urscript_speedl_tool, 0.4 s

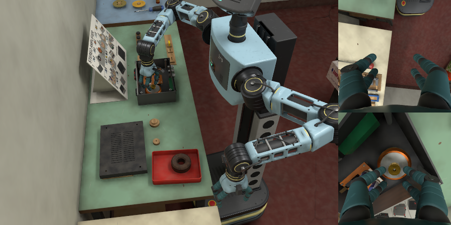R -142 1137 1269, 0 100 0, -51 0 -86, 34, tips 18 -25 131, 19 25 131, -19 25 131, -19 -25 131. L 167 1029 572, 0 100 0, 97 0 24, 76, tips 19 46 131, 19 -46 131, -19 -46 131, -19 46 132. Base. Camera 2030, -3 73 68, 100 4 0

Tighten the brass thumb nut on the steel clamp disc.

speedl(in_tool([0.016, 0.035, 0.000, 0.01, 0.01, -2.20]), a=5) # right
rq_move(177) # right
set_thumb([0.000, 0.000, 0.000]) # right
set_index([0.000, 0.000, 0.000]) # right
set_middle([0.000, 0.000, 0.000]) # right
set_ring([0.000, 0.000, 0.000]) # right
speedl(in_tool([0.000, 0.000, 0.000, 0.00, 0.00, 0.00]), a=5) # left
rq_move(83) # left
set_thumb([0.000, 0.000, 0.000]) # left
set_index([0.000, 0.000, 0.000]) # left
set_middle([0.000, 0.000, 0.000]) # left
set_ring([0.000, 0.000, 0.000]) # left
set_base([0.000, 0.000, 0.000])
